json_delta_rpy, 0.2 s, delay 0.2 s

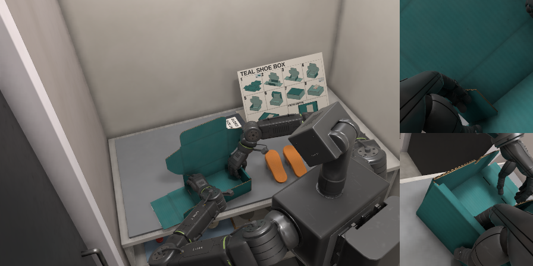R 499 -63 41, 1 -13 -99, 2 99 -13, 3, tips 14 33 103, 20 49 105, 3 48 103, -11 47 101, -23 45 91. L 546 113 57, 50 -7 -86, -85 12 -51, 30, tips 12 -20 104, 18 -65 105, 4 -59 106, -11 -59 102, -23 -60 92. Base. Camera -301 579 1203, 64 -38 -67, -57 -81 -9

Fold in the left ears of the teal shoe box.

{"right": {"grip": 0.00}}
